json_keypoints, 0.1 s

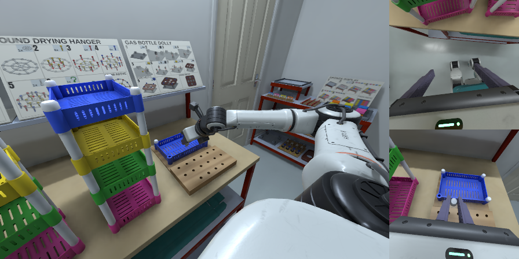R 501 -467 157, 68 -20 -71, -28 -96 0, 22. L 281 117 232, 0 0 -100, 0 -100 0, 128. Base. Head -51 30. Camera 127 -70 530, 55 -67 -50, -77 -63 0
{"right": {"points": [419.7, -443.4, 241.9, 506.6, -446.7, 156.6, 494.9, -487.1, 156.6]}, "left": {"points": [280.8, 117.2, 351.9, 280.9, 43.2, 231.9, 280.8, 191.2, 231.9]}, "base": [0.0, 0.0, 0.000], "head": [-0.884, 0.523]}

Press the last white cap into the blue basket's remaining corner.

{"right": {"points": [457.8, -420.7, 232.8, 542.4, -431.8, 147.8, 537.4, -451.4, 147.8]}, "left": {"points": [280.9, 117.3, 351.9, 280.9, 43.2, 231.9, 280.9, 191.2, 231.8]}, "base": [0.1, -0.1, 0.000]}
